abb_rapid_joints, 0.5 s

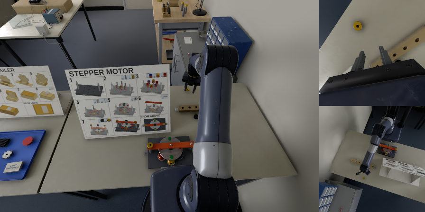R joints 8 62 57 0 62 18, 640 -84 82, -1 0 -100, -44 -90 0, 41. Torso joints 590. Base. Head -3 53. Camera 16 149 758, 60 -4 -80, -6 -100 0
MoveAbsJ [8.3,62.0,56.5,0.2,62.3,17.8], vmax, fine, tool0;
g_MoveTo 41.5;
Set_torso [590.4];
Set_base [0.0,0.0,0.0];
Set_head [-3.5,52.9];

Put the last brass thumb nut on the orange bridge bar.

MoveAbsJ [8.0,77.8,28.8,0.1,74.1,7.1], vmax, fine, tool0;
Set_head [-3.4,52.9];
